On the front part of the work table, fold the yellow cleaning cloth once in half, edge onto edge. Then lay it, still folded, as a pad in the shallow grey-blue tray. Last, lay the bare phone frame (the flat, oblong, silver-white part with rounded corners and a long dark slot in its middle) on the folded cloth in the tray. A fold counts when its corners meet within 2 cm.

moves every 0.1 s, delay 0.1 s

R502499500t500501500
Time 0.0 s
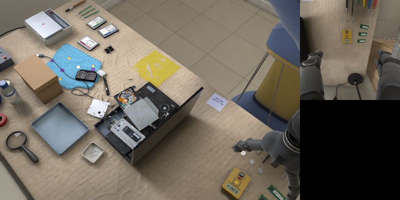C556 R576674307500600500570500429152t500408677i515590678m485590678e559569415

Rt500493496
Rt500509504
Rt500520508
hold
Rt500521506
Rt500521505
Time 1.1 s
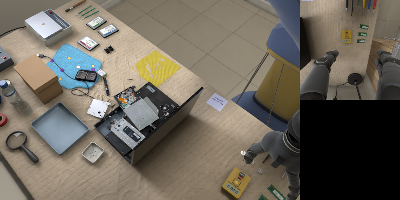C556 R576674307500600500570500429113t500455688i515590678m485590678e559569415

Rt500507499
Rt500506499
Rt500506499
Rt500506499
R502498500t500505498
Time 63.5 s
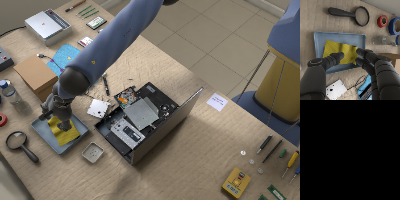C556 R402725375458590511437463568033t500472677i515527678m485527679e514621442

R510492481497500502500
R506494489
hold
hold
hold
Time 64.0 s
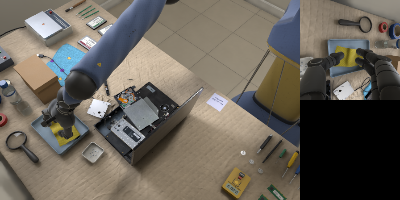C556 R405723367456589508439463570033t500472677i515527678m485527679e515619440

R496503501497499499500t500493500i500508500m500508500
R489509501494498498500t500484500i500516500m500516500
R483515504492498498500t500483500i500517500m500517500
R483517503491498498500m500512499
R487517502492498499500
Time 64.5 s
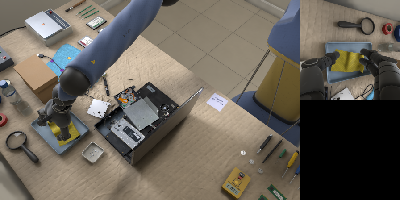C556 R400728367458591499436471571064t500456677i515542678m485542679e513623443

R492517501494498499500
R497515501
R500511501i500501500
R502507501
hold
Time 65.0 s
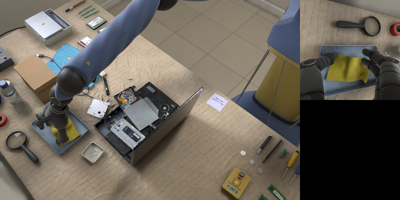C556 R396737367460591493434477572070t500453677i515545678m485546678e511630446

hold
hold
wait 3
R503497499
hold
hold
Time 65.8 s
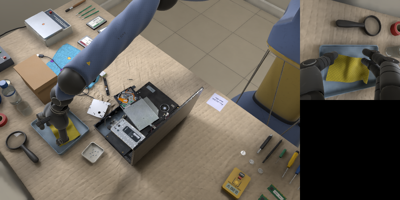C556 R397737367460591492434477572070t500453677i515545678m485546678e510631447

hold
hold
R501500500
R501501500
R502501501
R502501501
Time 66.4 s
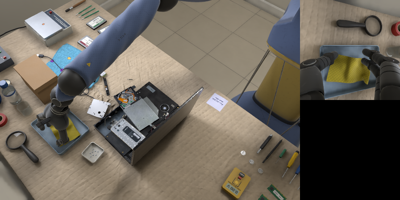C556 R397738367460591492434477572070t500453677i515545678m485546678e511631446

R501501501
R501502501
R501501501
R502502501
R502502500
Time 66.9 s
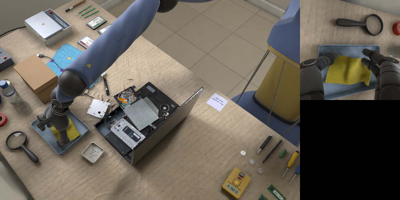C556 R396739367460591492434477572070t500453677i515545678m485546678e511632446

R502502501
R502497501
R502497501t500499500
hold
hold
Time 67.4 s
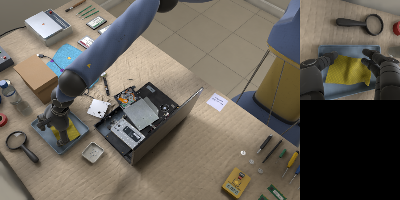C556 R396740367460591492434477572070t500453677i515545678m485546678e511632446

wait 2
R503498501
R506499503
R508499505
R509499505
R508499505
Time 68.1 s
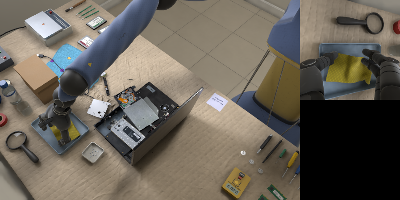C556 R398740368460591492434477572070t500453677i515545678m485546678e510631449

R509499505500500500500
R507499504
R504499502
hold
hold
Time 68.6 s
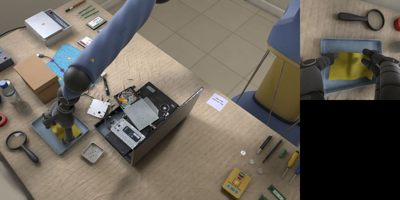C556 R401740370460591492434477572070t500454677i515545678m485546678e508629454

R503499501t500499500
R504498502
R505498503t500498500
R506499504
R506498503
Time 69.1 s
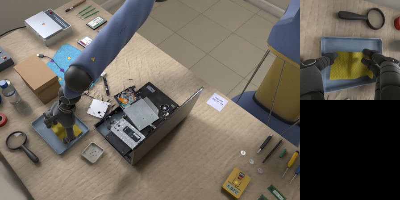C556 R402740371460591492434477572070t500453677i515545678m485546678e508628455

R506498503
R505498502
hold
hold
hold
R502491500t500490500i500509500m500508500
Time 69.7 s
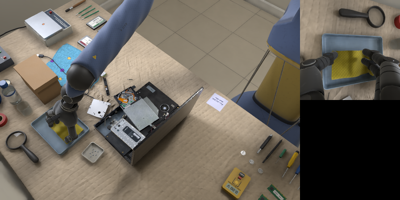C556 R404740372460591492434477572071t500452677i515545678m485546678e507627458

R502483501t500479499i500517500m500517500
R502475503499500498500t500474499i500524500m500523500
R502473506499499496500t500479500i500522500m500526500
R501473511498498492500t500477500i500526499m500521500
R501475514497497489500t500482501i500516501m500516501
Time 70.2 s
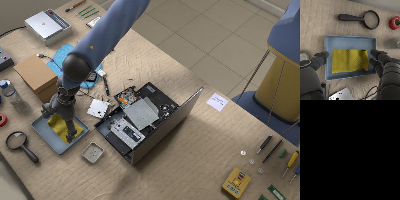C556 R404730373463592490433481571128t500423676i515573679m485574679e507622460

R501475516497497488500t500489500
R502477515497496488500i500506500m500507500
R502481512498497490500m500504499
R502486509499498493500i500503499m500503499
R502492505
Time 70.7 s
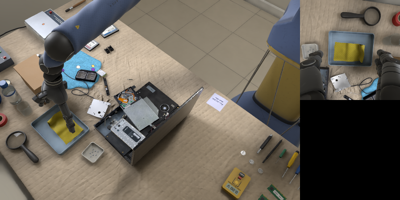C556 R405720380482597484427498568152t500408677i515590678m485590679e507619462

R502496502500500499500
hold
R502498501
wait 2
R502498501
R502498502
hold
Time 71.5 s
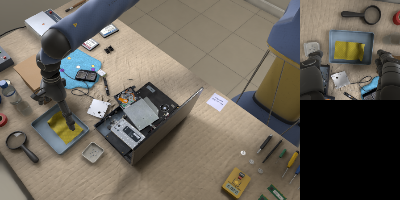C556 R405719381484597484426499568152t500408677i515590678m485590678e508618461

hold
hold
R497507493502501505500t500508500i500492500m500492500
R493515485504503511500t500512500i500488500m500488500
R492521480505504514500t500511500i500489500m500489500
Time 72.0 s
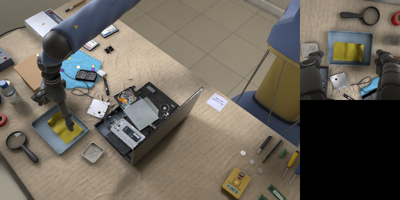C556 R403721380480597486427495568149t500413677i515585679m485585679e508619461

R491521482505504514500t500509499i500490499m500490499
R493521488503503510500t500507500i500489500m500490500
R498521494502502506500t500506500i500489500m500489500
R500518499t500506500i500489500m500489500
R502516499t500507500i500496500m500496500
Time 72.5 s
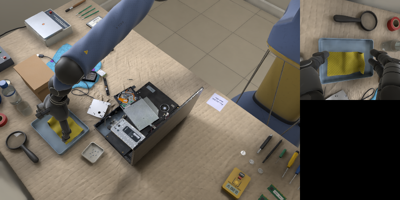C556 R399733374464593494433479571117t500427677i515567678m485567678e509625453

R501509500t500508500i500496500m500496500
Rt500503500i500499500m500500499
Rt500501500i500494500m500494500
Ri500498500m500498500
Rt500501500m500498500
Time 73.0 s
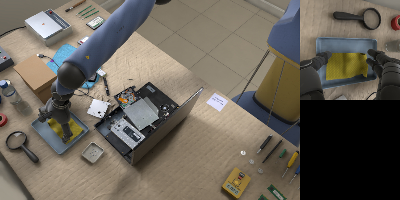C556 R399737373463593493433478571104t500434677i515560678m485561678e509628452

R502498500t500510500i500494500m500493500
R502498500501500501500t500503500i500499500m500499500
R503498501502501503500t500501500i500502500m500502500
R503498500502501503500
R503500500
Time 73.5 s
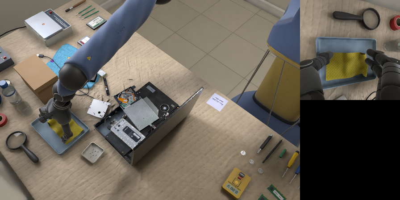C556 R399737373461592495434476571098t500438677i515559678m485559678e509628452

R502502500
R502503501
R502502501
R502502500
R502497500
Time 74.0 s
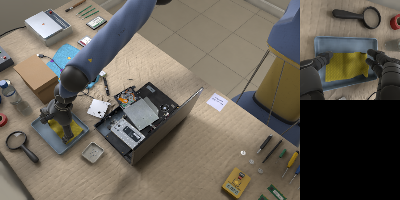C556 R399739373460592496434475571100t500438677i515560678m485560678e509629451

hold
hold
hold
hold
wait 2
R503499502
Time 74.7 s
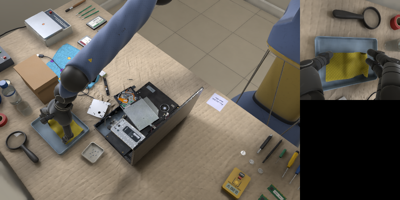C556 R399738373460592496434475571100t500438677i515560678m485560678e509628451

R506499504
R507499505
R507499506
R507499506t500500499
R507499506
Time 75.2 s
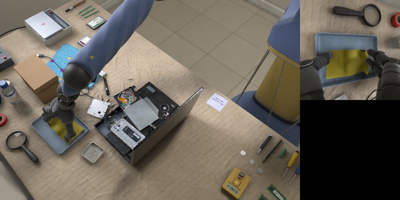C556 R401739375460592496435475571100t500438677i515560678m485560678e508627455

R508499505
R508498505t500499500
hold
hold
hold
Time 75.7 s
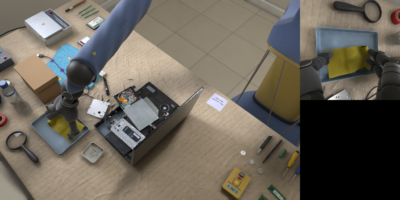C556 R404739377460592496434475571100t500438676i515560678m485560678e507625460

R502499501
R504499503
R505499505
R505499506
R505499505501500501500
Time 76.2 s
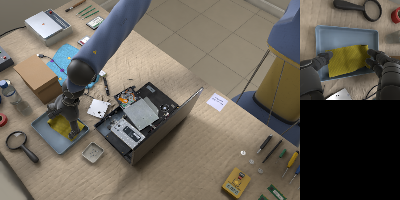C556 R405739379461592495434475571100t500438676i515560678m485560678e507624462

Rt500499501
hold
hold
hold
R501491500t500492500i500507500m500507500
R501484501t500481499i500515500m500516500
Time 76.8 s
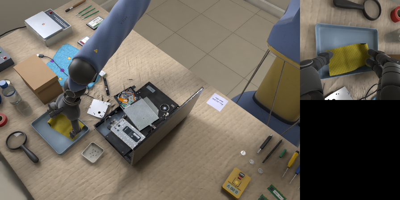C556 R406739379460592496435475571100t500438677i515560678m485560678e506624463

R502478501500500499500t500477499i500520500m500522500
R502476502499499496500t500478499i500523499m500518501
R502474503497498493500t500489500
R502476504495497490500m500508500
R501478505495497488500t500498500i500502500m500505499
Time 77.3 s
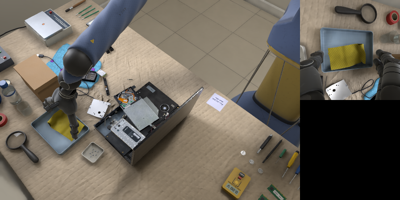C556 R406729380465593493432480571152t500409676i515589678m485585679e507619465

R501478504495496488500t500499500
R502480503496497490500
R502485503497498493500
R502491501498499496500
R502496501
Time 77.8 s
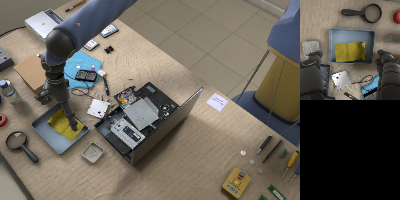C556 R407720382483597484427498568152t500408677i515591678m485590678e507617465

hold
hold
R499506502503502505500t500504500i500495500m500496500
R497513504506503510500t500512500i500487500m500488500
R496518504508503512500t500512500i500488500m500488500
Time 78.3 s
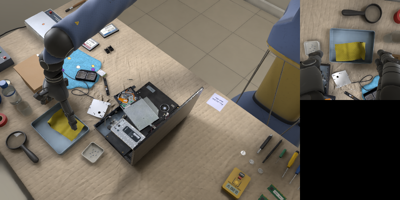C556 R406720382482597485427497568152t500409677i515589678m485589678e507617465

R496519504508503511500t500510500i500488500m500489500
R498521502505503508500t500507500i500495500m500496500
R500520502503501505500t500506500i500495500m500496500
R501518502i500497500m500496500
R502513501500500501500t500500499i500497500
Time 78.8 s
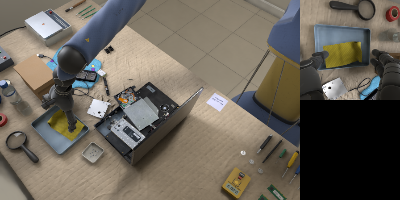C556 R403731384467594497432479570126t500426677i515573678m485574678e507621463

R502507500t500501500
Rt500500501i500497500m500498500
Rt500506501i500493501m500494501
Rt500501500i500498500m500499500
Rt500500499i500502500
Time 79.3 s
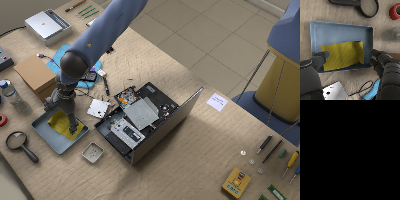C556 R404736384466594497432478570118t500428678i515568678m485569679e507623463

R501500501
R501501501
R502502500m500501500
R502502500
R502502500
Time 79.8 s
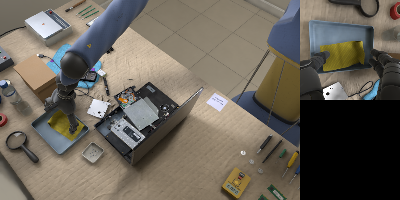C556 R403737384466594497432478570119t500428677i515570678m485570678e506624463

R501501500
R501501500
R501502500
R502502501
R502498500
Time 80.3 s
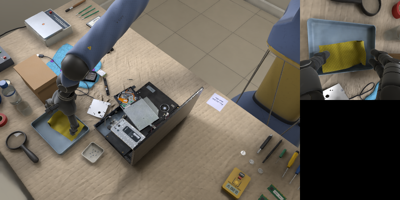C556 R403739384466594497432478570119t500428677i515570678m485570678e506625462

hold
R501498500
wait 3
Rt500499500
R500498499
R497498497
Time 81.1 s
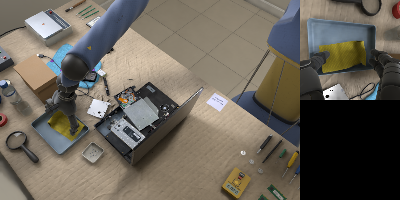C556 R403739384466594496432478570120t500428677i515570678m485570678e506625463

R496499495
R496499494
R496499494
R496499495t500501500
R497499497
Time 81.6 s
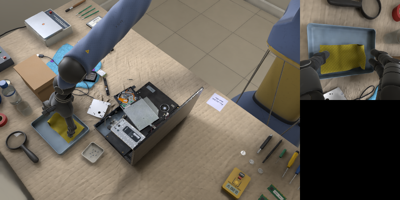C556 R401739382467594496432479570120t500427677i515570678m485570678e507627457

hold
hold
R502488500t500499500i500502500m500502500
R502479500t500491500i500511500m500511500
R505472500t500484501i500513501m500513501
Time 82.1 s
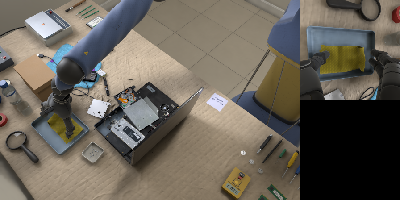C556 R400738381467594496432479570120t500428677i515570678m485571678e508627456

R510473501t500485501i500516500m500516500
R517471501t500491500i500511499
R525471501t500495499m500505499
R535474501500500498500
R545481499500500496500
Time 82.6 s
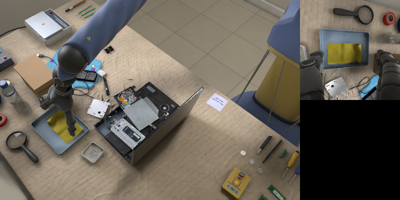C556 R406724381466594496432478570152t500409677i515590678m485590678e508616463

R550491498499499494500
R552498497499499492500
R552500498499499491500
R553501497499499491500
R554501497499499492500
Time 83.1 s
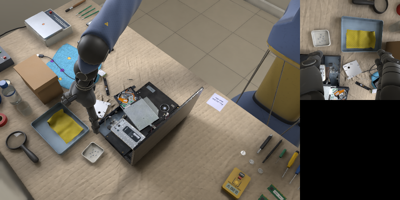C556 R431720380474597494430486570152t500408676i515590678m485590678e507609476

R553501497499499492500
R553501496499499491500
R551503495499499492500
R545507492499499493500e499504500
R537510489
